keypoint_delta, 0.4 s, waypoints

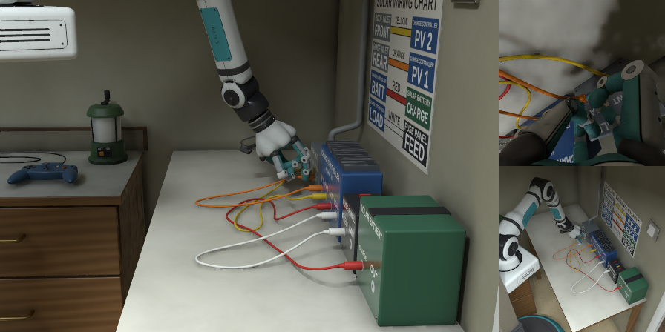R 123 409 1328, 57 82 -1, 82 -57 -1, 23, tips 0 28 100, 26 -8 108, 11 10 144, -13 10 145, -25 -8 109. Base. Camera 456, 0 28 96, 100 0 0

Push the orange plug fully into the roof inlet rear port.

R497501499512492500490507500t500500500i500500500m497504499r503504499l501500500 B500500500
